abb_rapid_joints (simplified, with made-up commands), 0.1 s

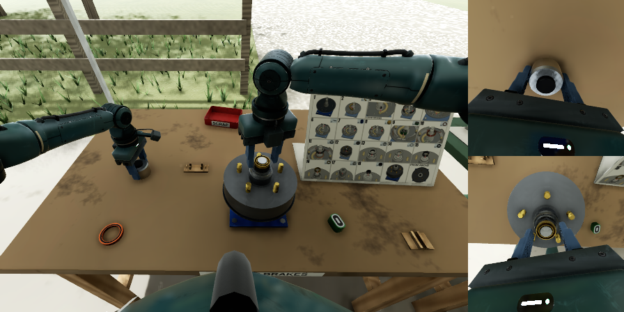R joints 98 25 -98 94 97 -84 54, 464 -68 986, 0 0 -100, 26 -97 0, 52. L joints 79 35 -102 54 94 -70 -76, 584 315 821, 0 0 -100, -100 9 0, 58. Torso joints 407. Base. Head 0 44. Camera 111 0 1338, 72 0 -70, 0 -100 0
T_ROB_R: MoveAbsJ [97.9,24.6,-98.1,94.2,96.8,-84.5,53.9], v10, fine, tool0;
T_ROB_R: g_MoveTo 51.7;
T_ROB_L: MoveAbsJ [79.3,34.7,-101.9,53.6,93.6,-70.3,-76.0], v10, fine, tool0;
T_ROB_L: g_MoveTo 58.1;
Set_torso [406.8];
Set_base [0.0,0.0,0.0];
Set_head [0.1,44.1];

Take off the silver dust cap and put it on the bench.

T_ROB_R: MoveAbsJ [97.9,24.5,-98.1,94.1,96.8,-84.5,53.8], v10, fine, tool0;
T_ROB_R: g_MoveTo 24.7;
T_ROB_L: MoveAbsJ [79.2,34.6,-101.9,53.6,93.5,-70.1,-76.3], v20, fine, tool0;
T_ROB_L: g_MoveTo 70.1;
Set_base [0.1,0.1,0.0];
